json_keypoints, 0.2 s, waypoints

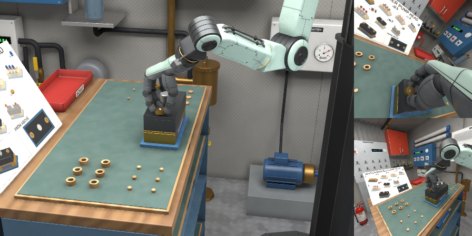R 536 131 130, 1 -1 -100, 69 -73 2, 17, tips 16 35 148, 31 75 150, 7 69 148, -13 52 67. Base. Camera 672 1443 720, -12 -90 -43, -99 13 1
{"arm": {"points": [534.1, 132.8, 249.7, 522.6, 144.6, 129.4, 548.4, 117.4, 130.1], "thumb": [16.5, 35.3, 148.3], "index": [31.3, 74.6, 150.3], "middle": [6.9, 69.2, 148.2], "ring": [-13.3, 51.6, 67.1]}, "base": [0.0, 0.0, 0.000]}

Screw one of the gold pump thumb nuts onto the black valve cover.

{"arm": {"points": [536.0, 134.7, 249.7, 529.7, 140.9, 129.5, 545.1, 124.5, 130.0], "thumb": [22.7, 45.5, 146.2], "index": [30.3, 67.9, 148.3], "middle": [6.9, 67.2, 147.1], "ring": [-13.3, 51.0, 68.0]}, "base": [0.1, 0.0, 0.001]}
